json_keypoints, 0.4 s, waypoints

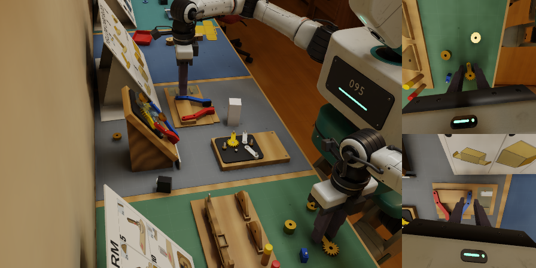R 433 -417 62, 0 0 -100, -27 -96 0, 30. L 312 196 22, 0 0 -100, -100 -2 0, 30. Base. Camera 780 531 700, -31 -71 -64, -93 37 5
{"right": {"points": [433.5, -417.1, 181.8, 439.8, -393.1, 61.8, 426.5, -440.9, 61.8]}, "left": {"points": [311.7, 195.8, 142.4, 287.0, 195.1, 22.4, 336.9, 196.2, 22.5]}, "base": [0.0, 0.0, 0.000]}

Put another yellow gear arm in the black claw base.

{"right": {"points": [433.6, -417.2, 181.7, 439.9, -393.1, 61.7, 426.6, -440.9, 61.7]}, "left": {"points": [311.7, 194.9, 134.4, 287.1, 194.2, 14.3, 337.0, 195.3, 14.5]}, "base": [-0.1, 0.0, 0.000]}
